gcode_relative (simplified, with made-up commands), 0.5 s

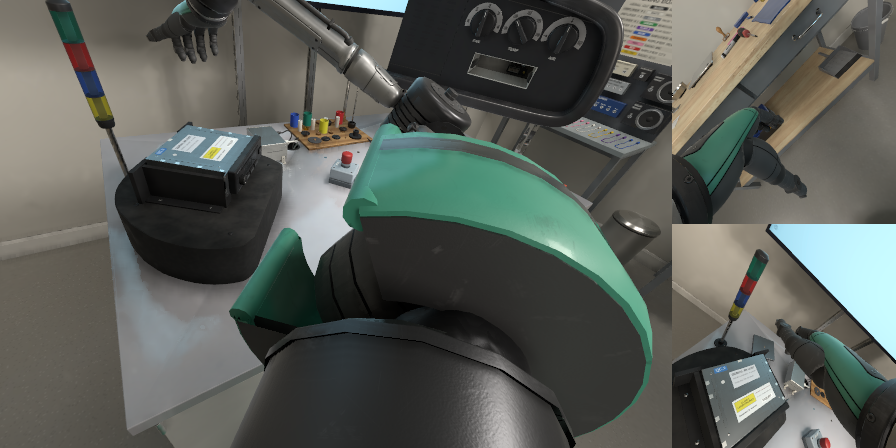R 472 -598 1110, 15 -13 -98, 76 -62 20, 0, tips 64 95 80, 23 81 105, 5 84 111, -14 79 106, -32 68 91. L 451 280 833, 0 0 -100, -82 -57 0, 96, tips 15 12 123, 21 -106 124, 4 -106 125, -13 -107 122, -28 -104 102. Base. Head -75 38. Camera 86 -83 1287, 11 -76 -64, -96 -26 14

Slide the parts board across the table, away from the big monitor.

T1 G91 G1 X0.0 Y0.0 Z0.0 A0.0 B0.0 C0.0 S0.3
M100 (base) -59.5 -88.0 0.0
